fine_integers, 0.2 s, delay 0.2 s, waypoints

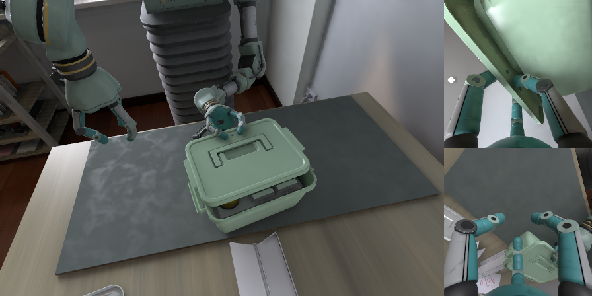R 616 -205 215, 0 0 -100, -40 92 0, 49, tips 0 -33 146, 28 16 146, -29 16 146. L 618 53 128, 96 17 21, 21 3 -98, 18, tips 0 -2 141, 20 -15 147, -20 -15 147. Base. Camera 1003 -15 554, -64 6 -76, 18 98 -7
61576,-20487,21537,6465,-30742,-18,4937,0,-3261,14630,2836,1609,14601,-2864,1606,14624,61772,5336,12766,-11214,9366,-11680,1831,0,-243,14130,1957,-1455,14718,-1992,-1453,14683,0,0,0

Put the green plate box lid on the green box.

61569,-20492,21539,6624,-30713,19,4879,0,-3194,14620,2792,1574,14596,-2881,1604,14620,61741,5332,12584,-11236,9359,-11563,2078,0,-1392,13335,1956,-1282,14720,-1991,-1281,14685,-79,-69,2
